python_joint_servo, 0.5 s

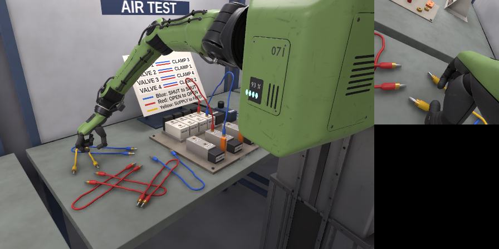R joints -53 90 68 31 88, 342 -589 907, 0 12 -99, 99 13 1, 13, tips 17 27 106, 17 66 107, 6 44 74, -10 41 66. Torso joints 780. Base. Camera 409 287 1361, -42 -82 -39, -89 45 0
arm.servo_j([-0.924, 1.573, 1.195, 0.549, 1.542])
arm.gripper.move(0.013)
arm.move_thumb(0.017, 0.027, 0.106)
arm.move_index(0.017, 0.066, 0.107)
arm.move_middle(0.006, 0.044, 0.074)
arm.move_ring(-0.010, 0.041, 0.066)
torso.move(0.780)
base.move(0.000, 0.000, 0.000)

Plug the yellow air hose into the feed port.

arm.servo_j([-0.929, 1.554, 1.276, 0.387, 1.471])
arm.move_index(0.017, 0.067, 0.107)
arm.move_ring(-0.010, 0.040, 0.066)
